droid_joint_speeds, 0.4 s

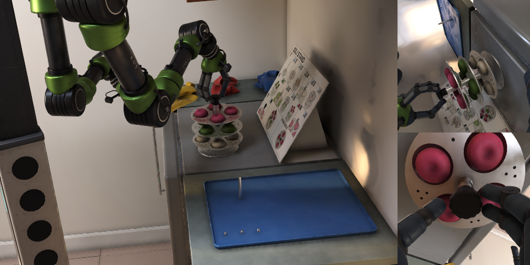R joints -40 23 92 -17 -79 -155, 539 122 1044, 0 0 -100, -98 -22 0, 37, tips 0 -28 145, 12 27 147, -12 26 147. L joints 52 -9 107 34 -106 -136, 345 299 985, 18 -92 -35, 30 39 -87, 126, tips 0 75 145, 12 -74 147, -12 -74 147. Torso joints 747. Base. Camera -230 -1378 1704, 38 82 -42, 89 -45 -7

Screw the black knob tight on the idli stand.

[0.00, 0.00, 0.00, 0.00, 0.00, 0.00, 0.79, 0.000, 0.013, 0.000, 0.000, -0.015, 0.000, 0.000, -0.013, 0.000, 0.00, 0.00, 0.00, 0.00, 0.00, 0.00, 0.00, 0.000, 0.000, 0.000, 0.000, 0.000, 0.000, 0.000, 0.000, 0.000, 0.000, 0.000, 0.000, 0.000]
